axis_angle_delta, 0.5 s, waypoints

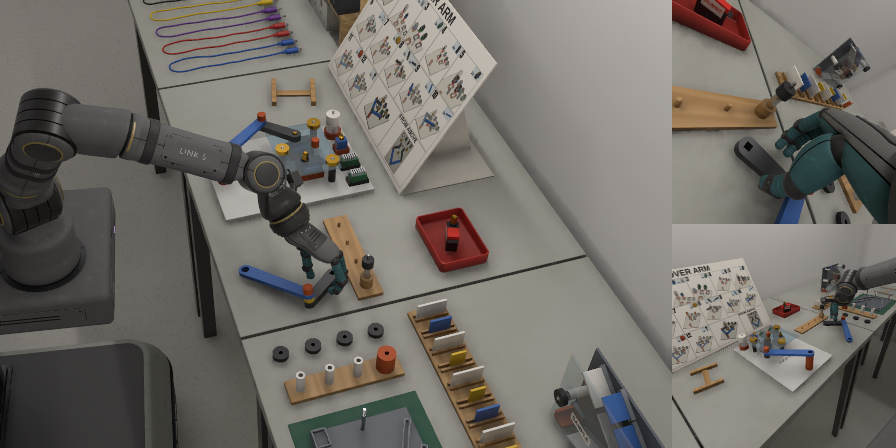R 532 -196 28, 2 -2 -100, 74 -67 3, 34, tips 13 16 105, 18 62 105, 4 62 105. Camera 353 -1159 1134, 14 69 -71, 99 -16 4

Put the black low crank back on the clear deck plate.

position: 0.0 0.1 -1.6; rotation: -0.66 -0.74 -0.12 2.6; gripper: 3.4; thumb: 0.0 0.0 0.0; index: 0.0 0.0 0.0; middle: 0.0 0.0 0.0
